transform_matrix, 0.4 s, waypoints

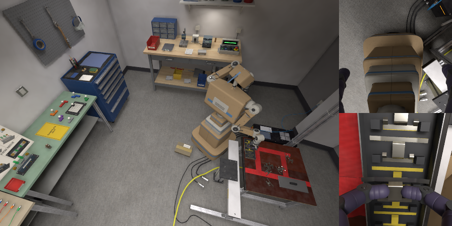R -8 -473 43, 0 0 -100, -62 78 0, 13, tips 0 -16 129, 0 14 130. L 283 -26 337, 0 0 -100, 0 -100 0, 126, tips 0 75 146, 0 -74 147. Base. Camera -1148 -536 1673, 36 51 -78, 79 -61 -4
right matrix: -0.783 -0.623 0.003 -0.008 -0.623 0.783 -0.002 -0.473 -0.001 -0.003 -1.000 0.043; gripper: 0.013; thumb: 0.000 -0.016 0.129; index: 0.000 0.014 0.130
left matrix: 1.000 0.000 -0.002 0.283 0.000 -1.000 0.002 -0.026 -0.002 -0.002 -1.000 0.337; gripper: 0.126; thumb: 0.000 0.075 0.146; index: 0.000 -0.074 0.147
base: 0.000 0.000 0.000

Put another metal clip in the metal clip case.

right matrix: -0.790 -0.613 0.006 -0.009 -0.613 0.790 0.003 -0.471 -0.006 -0.001 -1.000 0.042; gripper: 0.000; thumb: 0.000 -0.013 0.128; index: 0.000 0.009 0.127
left matrix: 1.000 0.000 -0.002 0.283 0.000 -1.000 0.001 -0.026 -0.002 -0.001 -1.000 0.337
